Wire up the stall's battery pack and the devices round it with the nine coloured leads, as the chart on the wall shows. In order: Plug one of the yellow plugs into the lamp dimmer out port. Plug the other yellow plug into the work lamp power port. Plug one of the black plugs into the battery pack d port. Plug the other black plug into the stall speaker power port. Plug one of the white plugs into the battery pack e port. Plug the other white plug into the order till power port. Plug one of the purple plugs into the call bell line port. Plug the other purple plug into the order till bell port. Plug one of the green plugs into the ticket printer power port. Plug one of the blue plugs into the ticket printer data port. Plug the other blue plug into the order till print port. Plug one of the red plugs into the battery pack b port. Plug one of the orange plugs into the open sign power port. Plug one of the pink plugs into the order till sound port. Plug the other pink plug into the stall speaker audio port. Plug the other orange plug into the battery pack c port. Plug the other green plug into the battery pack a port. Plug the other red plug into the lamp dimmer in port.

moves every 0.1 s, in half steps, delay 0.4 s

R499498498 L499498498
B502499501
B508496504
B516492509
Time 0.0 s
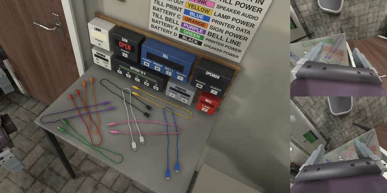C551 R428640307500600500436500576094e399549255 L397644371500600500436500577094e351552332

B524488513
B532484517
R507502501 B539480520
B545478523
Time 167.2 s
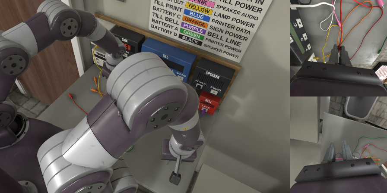C551 R539678321500599513400499506024e510560296 L479694421488599511433500426011e453588378

L506512521511556504500
L508516521510558502500
L508522521509558500500
L511528521511556499500
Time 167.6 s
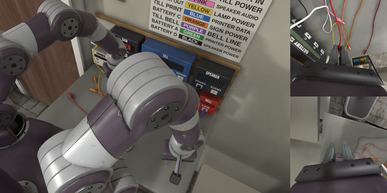C551 R539678321500599513400499506024e510560296 L481695426491597522408500462011e454588378

L510534520511558499500
L511538521510556497500
L518546531509552496500
L526550543509544496500
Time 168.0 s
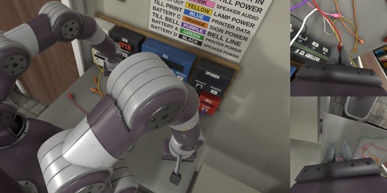C551 R539678321500599513400499506024e510560296 L483700430502595531400500505011e453591380

L530540546505526497500
L529526539
L521512528501502497500
L512504514
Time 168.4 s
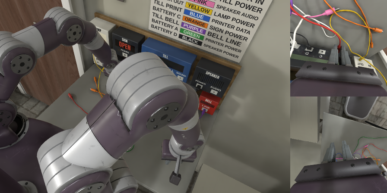C551 R539678321500599513400499506024e510560296 L487710437516593533410500543011e454599387

L505500506
hold
L500498500500498500500
hold
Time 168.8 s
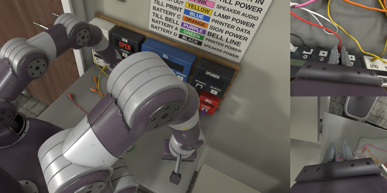C551 R539678321500599513400499506024e509560296 L492714444518593533412500548011e456605391

hold
L497498499
hold
hold
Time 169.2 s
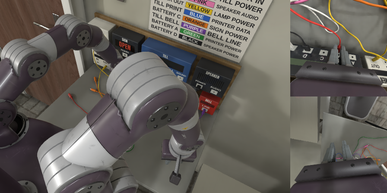C551 R539678321500599513400499506024e509560296 L493714444518593533412500547011e456606391

hold
L496498502
L496498504
L495498507500502500500
L498498510
L501498511
L503498510
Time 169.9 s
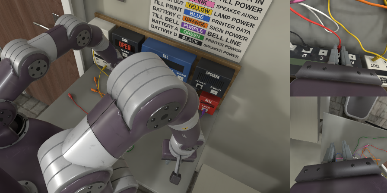C551 R539678321500599513400499506024e509560296 L492714445518593533412500547011e456606392

L504498509
L504498507
L504498509
L506498513
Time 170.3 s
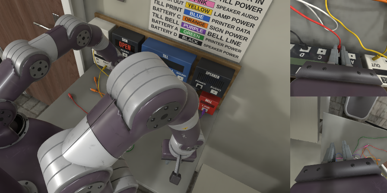C551 R539678321500599513400499506024e509560296 L493714447518593533412500548011e456607393

L507498514
L508500516502500499500
L509500518
hold
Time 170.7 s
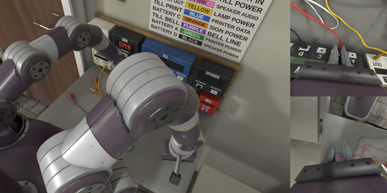C551 R539678321500599513400499506024e510560296 L493714448518593532412500547011e456608393

L505498511
L504498507
L501498502
L497498499
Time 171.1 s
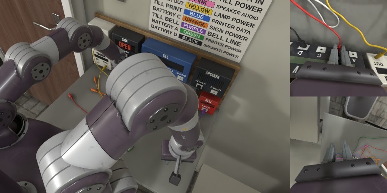C551 R539678321500599513400499506024e510560296 L494714449517593532412500547011e456610394

L496498496
hold
hold
L497496495500500500514
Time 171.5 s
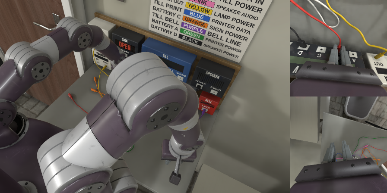C551 R539678321500599513400499506024e510560296 L494714449518593533412500547011e456609393

L497496495500500500511
hold
hold
L497498499
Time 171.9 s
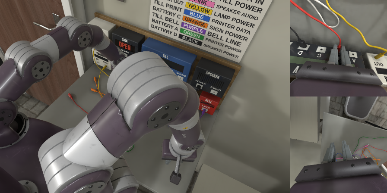C551 R539678321500599513400499506024e509560296 L494715449518593533412500548013e456608393

L493482486
L483460466500498500500
L465452444500492500500
L448458428500484500500
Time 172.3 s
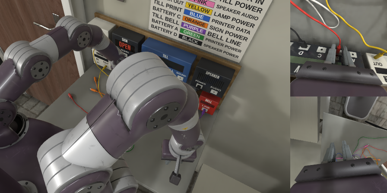C551 R539678321500599513400499506024e509560296 L494714449518593533412500548022e456608393

L442470438500466500500
L440480461500448500500
L437488473498440501500
L441490476498438501500e490490476
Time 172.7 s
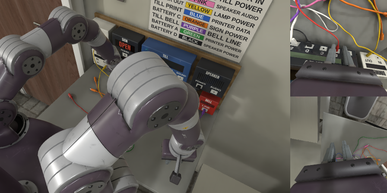C551 R539678321499599513400499506024e509560296 L487706438516592535409500542022e453595386

L443492475501438502500
L443494475501438502500
L442500473501440502500
L443504475501440502500
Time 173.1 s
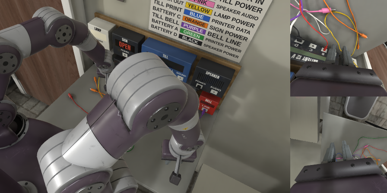C551 R539678321500599513400499506024e510560296 L474702431501592538400501502022e448593377

L448510486501438502500
L456512497501438502500
L464516514501438502500
L472520525500440500500
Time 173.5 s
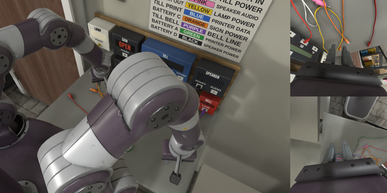C551 R539678321500599513400499506024e510560296 L462702426484592536409500458022e446593374

L478530531500442500500
L479540529501448502500
L487546518501464502500
L495544507500484500500
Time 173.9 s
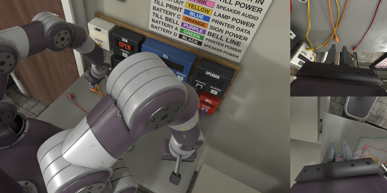C551 R539678321500599513400499506024e510560296 L455706429469592524439500421022e447599380

L498528501502496499500
L500512500
hold
hold
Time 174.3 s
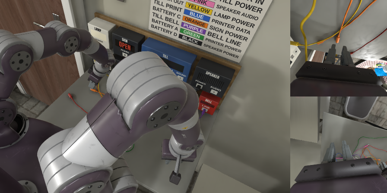C551 R539678321500599513400499506024e509560296 L452716433462592514463499407022e448611387

hold
hold
hold
L497512504499506498500
L499524507499510494500
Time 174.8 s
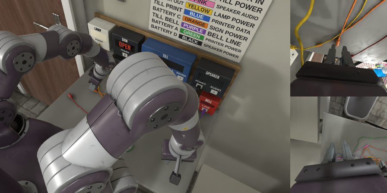C551 R539678321500599513400499506024e510560296 L452717433463592515463500407022e448612387

L498524505
L498518501499502498500
L499514498
L499512498
L499508498
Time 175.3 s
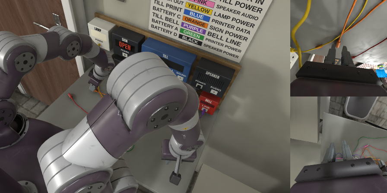C551 R539678321500599513400499506024e510560296 L452721434465593516459500409022e447615388

L499506498502500499478
L499504498
hold
hold
